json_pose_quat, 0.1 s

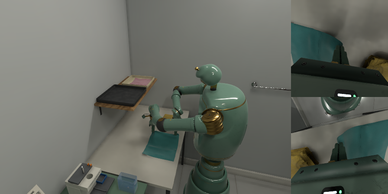R 302 -83 85, 2 1 -100, 0 100 1, 2. L 493 -79 84, 5 0 -100, 0 -100 0, 2. Base. Camera 143 1140 1010, 29 -85 -43, -95 -30 -3
{"right": {"position": [0.302, -0.083, 0.085], "rotation": [0.011, -0.002, 1.000, 0.003], "gripper": 0.002}, "left": {"position": [0.493, -0.079, 0.084], "rotation": [0.002, -1.000, -0.001, -0.025], "gripper": 0.002}, "base": [0.000, 0.000, 0.000]}

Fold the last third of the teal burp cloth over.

{"right": {"position": [0.302, -0.072, 0.099], "rotation": [0.008, -0.003, 1.000, -0.001], "gripper": 0.003}, "left": {"position": [0.493, -0.069, 0.098], "rotation": [0.003, -1.000, -0.001, -0.024], "gripper": 0.003}}
